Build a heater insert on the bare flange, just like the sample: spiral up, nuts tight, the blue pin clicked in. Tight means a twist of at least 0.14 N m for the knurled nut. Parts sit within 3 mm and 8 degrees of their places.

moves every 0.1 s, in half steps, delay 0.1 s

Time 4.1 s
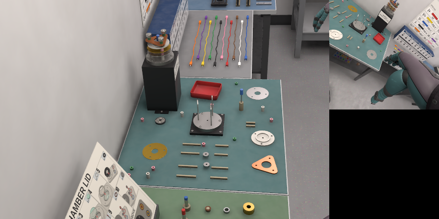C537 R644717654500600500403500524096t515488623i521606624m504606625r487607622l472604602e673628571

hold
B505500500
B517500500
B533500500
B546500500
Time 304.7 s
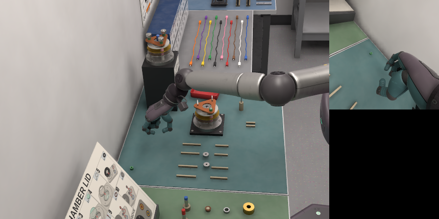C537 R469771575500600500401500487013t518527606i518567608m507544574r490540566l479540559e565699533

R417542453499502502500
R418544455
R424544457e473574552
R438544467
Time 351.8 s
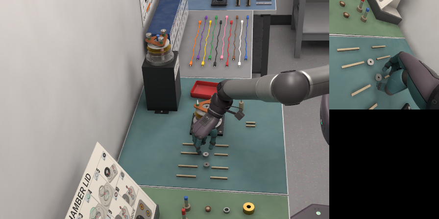C537 R514787572500600500417499444019t515523624i515571625m506543574r491540566l479539559e573691525

R502518501500486500500r499500500
R502522501
R502520501
R504516501
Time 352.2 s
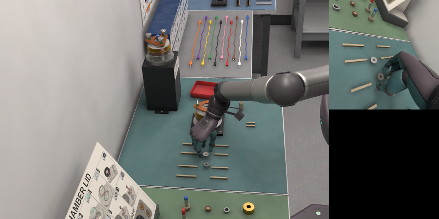C537 R514791572500600500421500439020t515522624i515572625m506543575r490540566l479539559e571694527

R502508501
hold
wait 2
Rt500505500i500496500
hold
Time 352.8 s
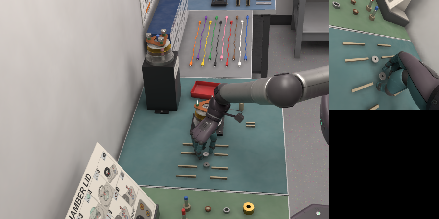C537 R514792572500600500421500439020t515522624i515572625m506543575r490540566l479539559e570694527

Rt500505500i500495500
Rt500504500i500495500
Rt500504500i500495500
Rt500504500i500495500
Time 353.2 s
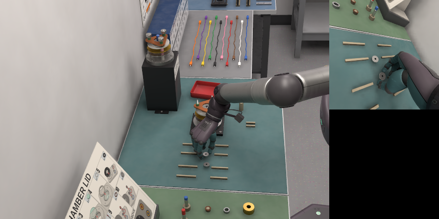C537 R514792572500600500421500439011t515529624i516566625m506543575r490540566l479539559e570694527

Rt500504500i500495500
Rt500499500i500497500
Rt500504499i500496499m500500499
Rt500509497i501492497m500500497r500500497l500500498
Rt501513496i502489496
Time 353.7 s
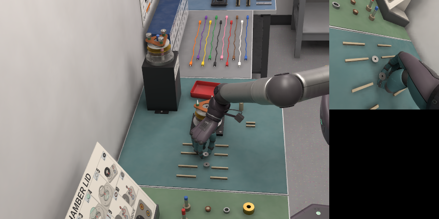C537 R514792572500600500421500439008t515530625i515562626m506543574r490540566l479539559e570694527

Rm500500497r500500497l500500497
Rm500500497r500500497
Rt501511497i501489497m500500497l501500498
Rm500500497r500500497l501501498
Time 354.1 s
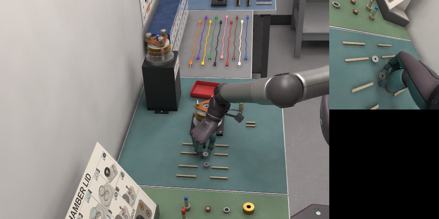C537 R514792572500600500421500439006t515532624i516562625m506544570r490540562l479539556e570694527

R502494501
R502490501m500500497r500501497l500500498
R504484501
R503476503m500500497r500501497l500500498
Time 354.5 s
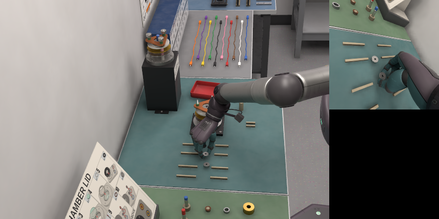C537 R514791572500600500421500439006t515532624i515562625m506544567r490541559l479540554e571693527

R503466503e508486496
R504454508m500500497r500501498l500501498e510480497
R505440510e513470498
R506430517e513460505
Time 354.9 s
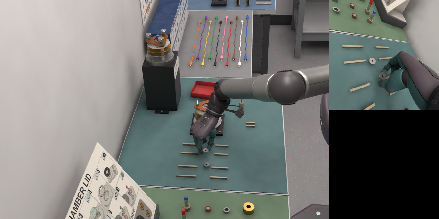C537 R515785572500600500421500439006t515532624i515562625m507544564r490541557l478541552e572690526

R507422526m500501499r500502499l500501499e512456509
R511418534e510456514
R513418541e508458520
R514424548e504464525
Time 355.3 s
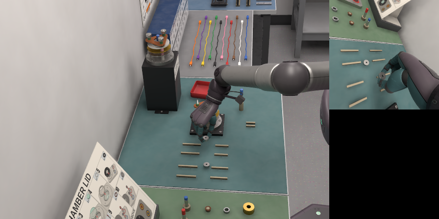C537 R516771577500600500421499439007t515532624i515562625m507545562r490543555l478542551e574682528

R515428557e497468531
R517438566e490474539
R518452573e483482547
R518470579e476492553
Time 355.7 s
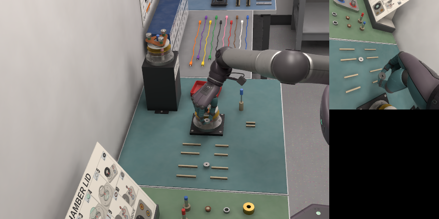C537 R518759587499600500421499439007t515532624i515562625m507545562r490543555l478542550e573677535

R520482586e470500559
R520494584e469506563
R521502578e470510559
R516508561
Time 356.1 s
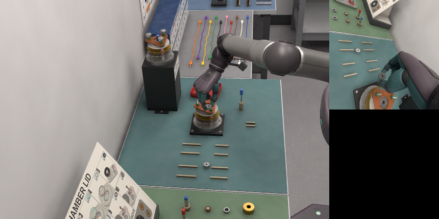C537 R521756601500600500421499439007t515532624i515562625m507545562r490543555l478542550e568677545

R511510545
R509510527
R505506515
R504504506
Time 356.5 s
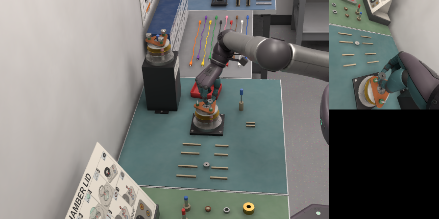C537 R523758609500600499421499439007t515532624i515562625m507545562r490543555l478542550e566678550

hold
hold
hold
R503500503
R503502503
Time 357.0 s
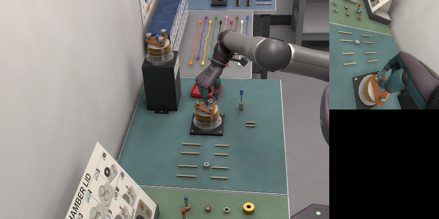C537 R523759609500600500421500439007t515532624i515562625m507545562r490543555l478542550e566678550

R503506503
R504506501
hold
hold
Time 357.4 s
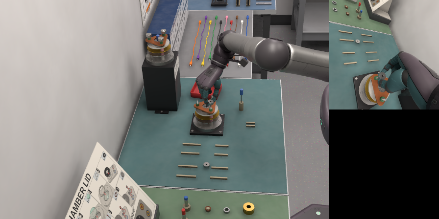C537 R523760609500600500421500439007t515532624i515562625m507545562r490543555l478542550e565679551

hold
R501500503
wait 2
R502500501
hold
R502502501
hold
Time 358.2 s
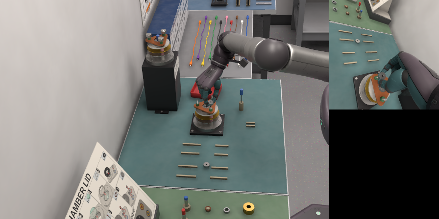C537 R523760609500600500421500439007t515532624i515562625m507545562r490543555l478542550e565679551

R502502501
hold
R502502501
hold
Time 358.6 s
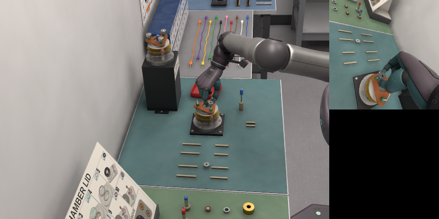C537 R523761609500600500421500439007t515532624i515562625m507545562r490543555l478542550e565679551

R502502501
R504502501
R504502501
R503502503
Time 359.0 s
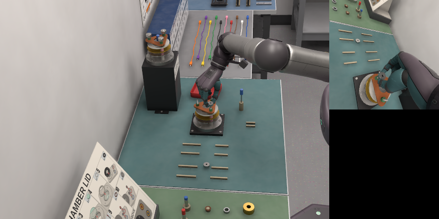C537 R523761609500600500421500439007t515532624i515562625m507545562r490543555l478542550e565679551

R501502503
R502502501
R502502501
hold
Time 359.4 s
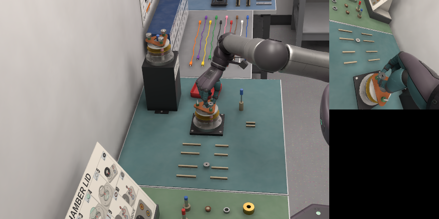C537 R523762609500600500421500439007t515532624i515562625m507545562r490543555l478542550e565680551

hold
hold
hold
R504500501
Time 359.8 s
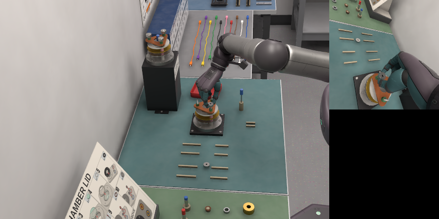C537 R523762609500600500421500439007t515532624i515562625m507545562r490543555l478542550e565680551

R504502501
hold
R502502501
R502502501
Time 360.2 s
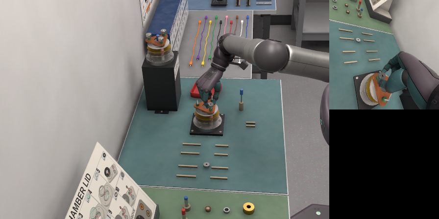C537 R523763609500600500421500439007t515532624i515562625m507545562r490543555l478542550e565680551

R502504501
hold
R502502501e496510499
R502502501
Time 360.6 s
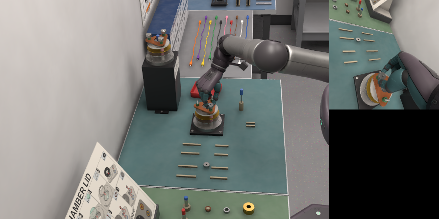C537 R523763609500600500421500439007t515532624i515562625m507545562r490543555l478542550e564680551

R502502501
R502502501
R502502501
hold
R502504501
R502498501
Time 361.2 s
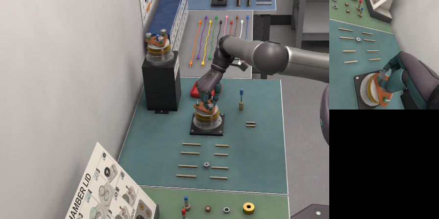C537 R523764609500600500421499439007t515531624i515562625m507545562r490543555l478542550e564681551

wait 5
Rt501509498i502491498
Rt500500499i500500499m500500502r500500501l500500501
Rt500495500i500505500r500499502l500499502
Rt497496500i503504500m500500503r500499503
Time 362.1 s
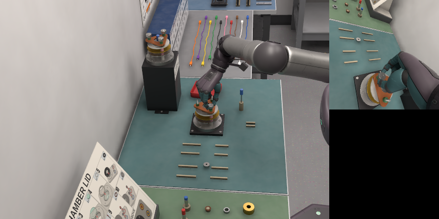C537 R523764609500600500421500439010t515529624i516563625m507545564r490543556l478541551e564681551

Rt492499500i508502500m500500503l501499502
Rt488504500i512497500r500500502
Rt487507500i511494500l501500502
Rt494507500i506493500m500500501r500500501
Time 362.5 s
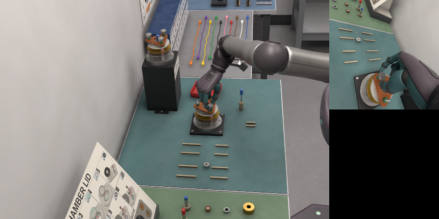C537 R523764609500600500421500439008t503530624i528563625m507545567r490542559l479540553e564681551

Rt501509500i499491499r500500501
Rt507510499i495490498m500499501
Rt508510498i494490497
Rt509506499i496494498m500500501r500500501l500500501
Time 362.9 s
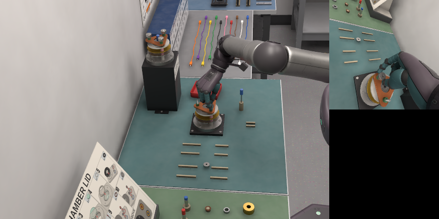C537 R523764609500600500421500439000t503537624i527556625m507544568r490542560l479541554e564681551

Rt509505499i496494498
Rt510505499i496494497m500500501
Rt510506498i495494497
Rt510507498i494494497
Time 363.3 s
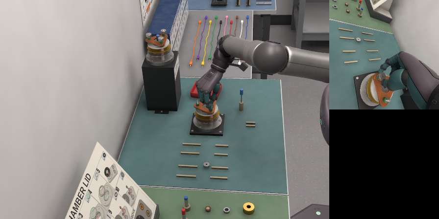C537 R523764609500600500421500439002t506534624i524559626m507544569r490542561l478541555e564681551

Rt511508497i494493497
Rt510509497i495492497
Rt509510497
Rt508511497
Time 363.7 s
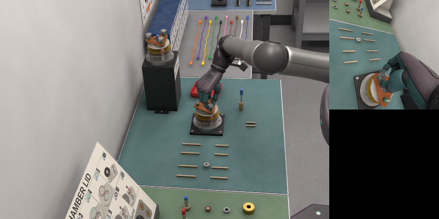C537 R523764609500600500421500439007t513530624i516561626m507544569r490542561l478541555e564681551

Rt504499500i499502500
Rt503496500i499505500
Rt500496500i500504500
Rt494498500i505502500
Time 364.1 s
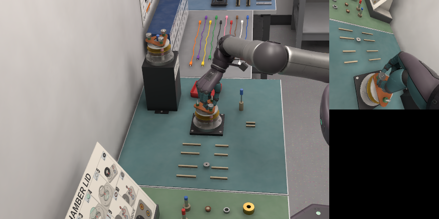C537 R523764609500600500421500439012t517527625i515565626m507544569r490542561l478541555e564681551

Rt488502500i511498500
Rt485506500i513495500
Rt490508499i509493499
Rt498509499i502492499
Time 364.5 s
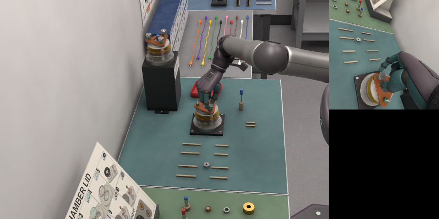C537 R523764609500600500421500439006t502531625i529561625m507544569r490542561l478541555e564681551

Rt505510499i496491498
Rt508510499i494490498
Rt509506499i496493498
hold
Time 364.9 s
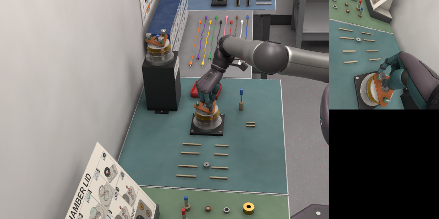C537 R523764609500600500421500439000t503536624i526557626m507544569r490542561l478541555e564681551

Rt509506499i496494497
Rt510506498i495494497
Rt511507498i494494497
Rt511507498i494493497
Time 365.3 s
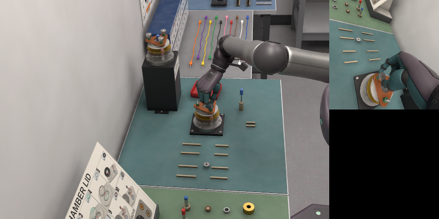C537 R523764609500600500421500439004t506533624i523559626m507544569r490542561l478541555e564681551

Rt511509497i495492497
Rt510510497i496491497
Rt509511497
R504500501t505500500i499501500
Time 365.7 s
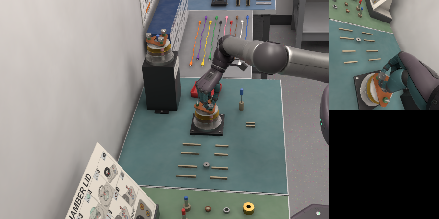C537 R523764609500600500421500439007t513531624i515562626m507544569r490542561l478541555e564681551

Rt503497500i499504500
Rt502496500i500504500
Rt497498500i503502500
Rt490501500i509499500
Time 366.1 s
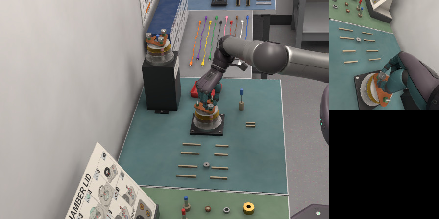C537 R523764609500600500421500439013t516527625i516566626m507544569r490542561l478541555e564681551

Rt486505500i513496500
Rt488507500i512494500
Rt495508499i505493499
Rt503509499i498491498
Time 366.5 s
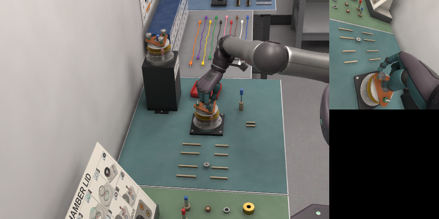C537 R523764609500600500421500439004t501533625i530560626m507544569r490542561l478541555e564681551

Rt508510498i494489497
Rt509506499i495492498
hold
Rt509506499i496494497
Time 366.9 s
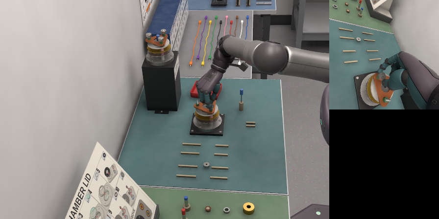C537 R523764609500600500421500439000t504535624i526557626m507544569r490542561l478541555e564681551

Rt509506499i495494497
Rt509506498i494494497
Rt510507498i494493497
Rt510508497i495492497
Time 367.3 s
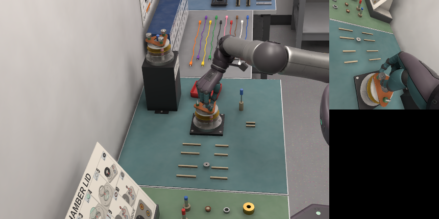C537 R523764609500600500421500439004t509533624i521561626m507544569r490542561l478541555e564681551

Rt509509497i496491497
Rt508510497
Rt504500500i498500500
Rt503497500i499503500
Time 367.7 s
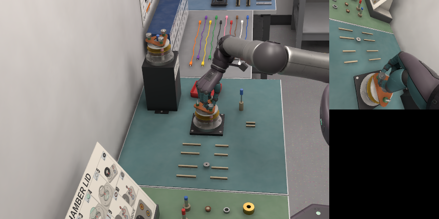C537 R523764609500600500421500439007t515531624i516562626m507544569r490542561l478541555e564681551

Rt502496500i499505500
Rt499497500i501503500
Rt492499500i506501500
Rt487503500i512497500
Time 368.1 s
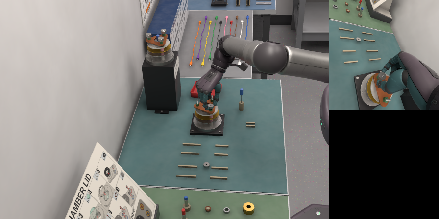C537 R523764609500600500421500439013t514527625i517566626m507544569r490542561l478541555e564681551

Rt486506500i513494500
Rt492507499i508493499
Rt500509499i501492499
Rt506510499i495490498
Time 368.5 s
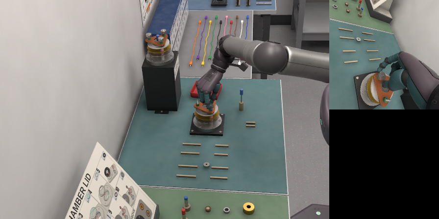C537 R523764609500600500421500439001t502535624i529558625m507544569r490542561l478541555e564681551

Rt508510499i494490498
Rt508506500i495493498
Rt508505499i496494497
Rt509505499i496494497
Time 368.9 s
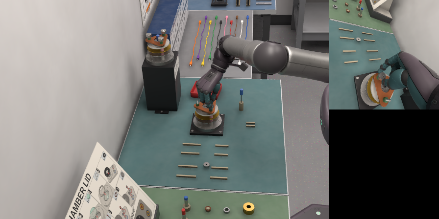C537 R523764609500600500421500439000t504536625i525557626m507544569r490542561l478541555e564681551

Rt510506498i496494497
Rt510507498i495493497
Rt510507497i494493497
Rt510508497i494492497
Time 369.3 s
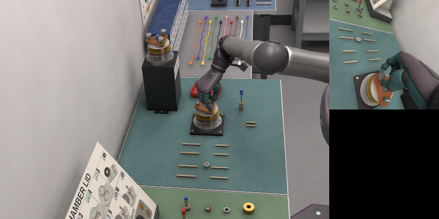C537 R523764609500600500421500439005t509532624i520561626m507544569r490542561l478541555e564681551

Rt509510497
Rt508511497
Rt503499500i499502500
Rt502496500i499504500
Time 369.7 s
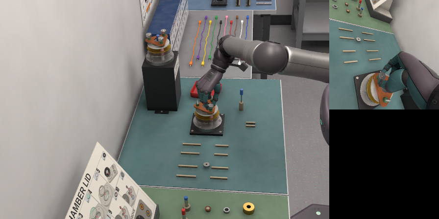C537 R523764609500600500421500439007t515531624i515562626m507544569r490542561l478541555e564681551

Ri500504500
Rt495498500i504502500
Rt489501500i510499500
Rt486505500i513495500
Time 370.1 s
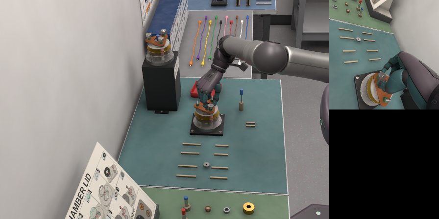C537 R523764609500600500421500439012t511527625i520565626m507544569r490542561l478541555e564681551

Rt489507500i510493500
Rt496508499i503493499
Rt504510499i497491498
Rt508511498i495490497
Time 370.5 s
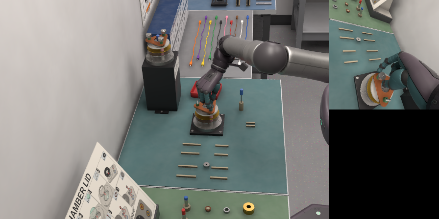C537 R523764609500600500421500439000t502536624i528558625m507544569r490542561l478541555e564681551

Rt509506500i496492498
Ri496493498
Rt509505499i496493497
Rt510506498i495494497
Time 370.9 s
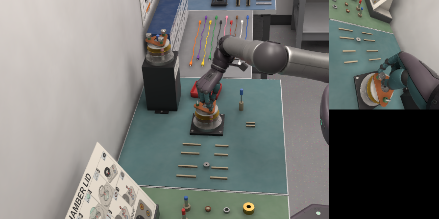C537 R523764609500600500421500439000t504535625i526558626m507544569r490542561l478541555e564681551

Rt510506498i494494497
Rt511507498i494493497
Rt511508497i495492497
Rt510510497i496491497
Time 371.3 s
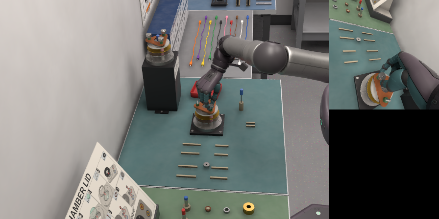C537 R523764609500600500421500439006t509531625i519561626m507544569r490542561l478541555e564681551

Rt510511497
Rt505500500i498500500
Rt504497500i499503500
Rt502496500i499504500
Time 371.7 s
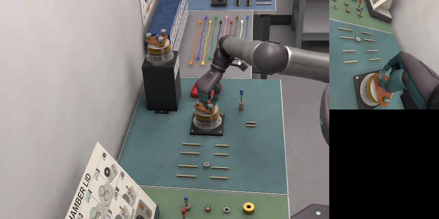C537 R523764609500600500421499439009t515529625i515564626m507544569r490542561l478541555e564681551

Rt499497499i502503499
Rt492500499i508500499
Rt486504500i512496500
Rt486507500i512494500
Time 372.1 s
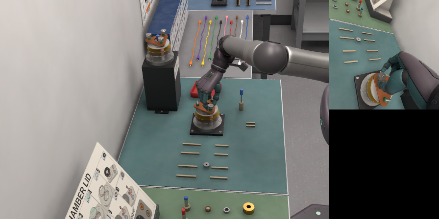C537 R523764609500600500421500439011t509528624i523565625m507544569r490542561l478541555e564681551

Rt493508500i507493500
Rt501509500i500492499
Rt507510499i495490498
Rt508509499i494490498
